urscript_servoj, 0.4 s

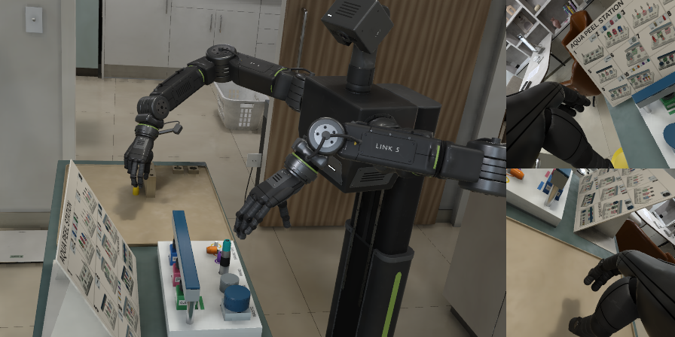R joints 101 67 -118 101 110 -38 -31, 511 -269 109, -1 0 -100, 61 80 -1, 43, tips 12 11 105, 20 67 105, 6 67 105, -8 33 55, -18 33 50. L joints -2 105 15 123 86 -62 42, 453 343 290, 0 0 -100, -100 0 0, 81, tips 13 10 103, 18 -89 104, 3 -90 105, -11 -90 102, -24 -88 86. Torso joints 784. Base. Camera 941 1240 836, -42 -82 -39, -91 41 11
servoj([1.7623, 1.1646, -2.0572, 1.7690, 1.9182, -0.6665, -0.5349]) # right
rq_move(119) # right
set_thumb([0.012, 0.011, 0.105]) # right
set_index([0.020, 0.067, 0.105]) # right
set_middle([0.006, 0.067, 0.105]) # right
set_ring([-0.008, 0.033, 0.055]) # right
set_little([-0.018, 0.033, 0.050]) # right
servoj([-0.0425, 1.8398, 0.2551, 2.1521, 1.5003, -1.0811, 0.7259]) # left
rq_move(0) # left
set_thumb([0.013, 0.010, 0.103]) # left
set_index([0.018, -0.089, 0.104]) # left
set_middle([0.003, -0.090, 0.105]) # left
set_ring([-0.011, -0.090, 0.102]) # left
set_little([-0.024, -0.088, 0.086]) # left
set_torso([0.784])
set_base([0.000, 0.000, 0.0000])

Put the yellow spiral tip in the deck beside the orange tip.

servoj([1.5411, 1.2015, -1.8835, 1.4006, 2.2960, -1.0047, -1.3787]) # right
rq_move(120) # right
set_little([-0.018, 0.033, 0.049]) # right
servoj([-0.0439, 1.8411, 0.2554, 2.1519, 1.4999, -1.0806, 0.7264]) # left
set_base([0.000, 0.000, 0.0001])
